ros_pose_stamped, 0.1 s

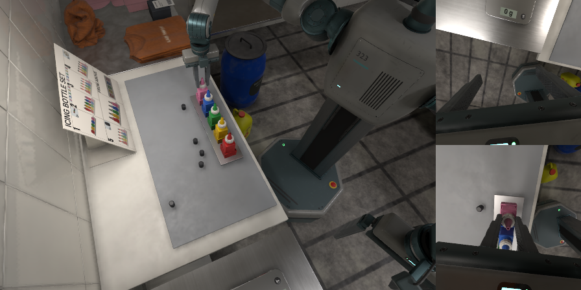R 370 -503 130, 0 0 -100, -91 42 0, 31. L 550 261 297, 0 0 -100, 0 -100 0, 128. Base. Camera 826 55 876, -35 -35 -87, -73 69 2
right_pose: {position: {x: 0.3701, y: -0.5030, z: 0.1300}, orientation: {x: -0.540, y: 0.842, z: 0.001, w: 0.003}}
right_gripper: {position: 0.0313}
left_pose: {position: {x: 0.5504, y: 0.2615, z: 0.2969}, orientation: {x: -1.000, y: 0.000, z: 0.001, w: 0.000}}
left_gripper: {position: 0.1280}
base: {forward: 0.0000, left: 0.0000, turn_left: 0.000}

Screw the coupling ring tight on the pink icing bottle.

right_pose: {position: {x: 0.3700, y: -0.5031, z: 0.1301}, orientation: {x: -0.677, y: 0.736, z: 0.002, w: 0.003}}
right_gripper: {position: 0.0463}
left_pose: {position: {x: 0.5503, y: 0.2614, z: 0.2970}, orientation: {x: -1.000, y: 0.000, z: 0.001, w: 0.000}}
base: {forward: 0.0001, left: -0.0001, turn_left: 0.000}
